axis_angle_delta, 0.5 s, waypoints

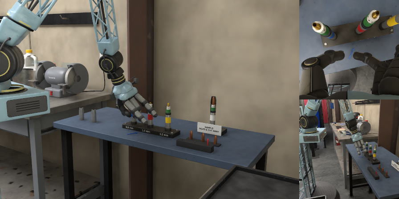R 575 -105 77, 37 -6 -93, -3 -100 5, 21, tips 0 -24 158, 30 124 157, 0 21 160, -30 124 158. Camera -339 -1160 449, 68 70 -20, 72 -69 0

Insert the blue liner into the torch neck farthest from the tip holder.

position: 0.6 -2.0 -4.4; rotation: 0.72 -0.62 0.32 0.3; gripper: 2.1; thumb: 0.0 0.0 0.0; index: 0.0 0.0 0.0; middle: 0.0 0.1 0.0; ring: 0.0 0.1 -0.1
